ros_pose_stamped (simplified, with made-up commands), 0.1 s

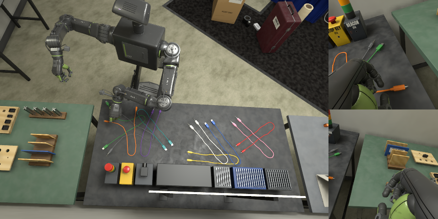R 361 -349 230, 4 38 -92, 100 -7 1, 4, tips 17 33 106, 18 61 108, 6 44 74, -10 40 66, -21 39 59. L 462 -69 51, 14 -35 -92, -92 -38 0, 4, tips 18 -33 106, 18 -61 108, 7 -43 74, -10 -41 66, -21 -39 59. Base. Camera 812 357 1258, -39 -7 -92, -30 95 6
right_pose: {position: {x: 0.3611, y: -0.3488, z: 0.2300}, orientation: {x: -0.716, y: -0.671, z: -0.145, w: 0.129}}
right_gripper: {position: 0.0039}
right_thumb: {thumb_x: 0.0172, thumb_y: 0.0333, thumb_z: 0.1064}
right_index: {index_x: 0.0181, index_y: 0.0609, index_z: 0.1079}
right_middle: {middle_x: 0.0063, middle_y: 0.0436, middle_z: 0.0741}
right_ring: {ring_x: -0.0098, ring_y: 0.0401, ring_z: 0.0660}
right_little: {little_x: -0.0215, little_y: 0.0392, little_z: 0.0594}
left_pose: {position: {x: 0.4625, y: -0.0694, z: 0.0509}, orientation: {x: 0.815, y: -0.546, z: 0.160, w: 0.109}}
left_gripper: {position: 0.0044}
left_thumb: {thumb_x: 0.0175, thumb_y: -0.0330, thumb_z: 0.1063}
left_index: {index_x: 0.0179, index_y: -0.0614, index_z: 0.1078}
left_middle: {middle_x: 0.0066, middle_y: -0.0434, middle_z: 0.0738}
left_ring: {ring_x: -0.0098, ring_y: -0.0405, ring_z: 0.0660}
left_little: {little_x: -0.0214, little_y: -0.0388, little_z: 0.0592}
base: {forward: 0.0000, left: 0.0000, turn_left: 0.000}

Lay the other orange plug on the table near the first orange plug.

right_pose: {position: {x: 0.3610, y: -0.3485, z: 0.2301}, orientation: {x: -0.716, y: -0.671, z: -0.145, w: 0.128}}
right_thumb: {thumb_x: 0.0172, thumb_y: 0.0332, thumb_z: 0.1064}
right_index: {index_x: 0.0180, index_y: 0.0610, index_z: 0.1080}
right_middle: {middle_x: 0.0062, middle_y: 0.0436, middle_z: 0.0740}
right_ring: {ring_x: -0.0099, ring_y: 0.0403, ring_z: 0.0655}
right_little: {little_x: -0.0213, little_y: 0.0392, little_z: 0.0595}
left_pose: {position: {x: 0.4561, y: -0.0589, z: 0.0698}, orientation: {x: 0.775, y: -0.601, z: 0.152, w: 0.120}}
left_gripper: {position: 0.0043}
left_thumb: {thumb_x: 0.0177, thumb_y: -0.0329, thumb_z: 0.1064}
left_index: {index_x: 0.0177, index_y: -0.0611, index_z: 0.1076}
left_middle: {middle_x: 0.0066, middle_y: -0.0435, middle_z: 0.0740}
left_ring: {ring_x: -0.0099, ring_y: -0.0406, ring_z: 0.0661}
left_little: {little_x: -0.0206, little_y: -0.0392, little_z: 0.0592}
base: {forward: 0.0000, left: 0.0002, turn_left: 0.000}
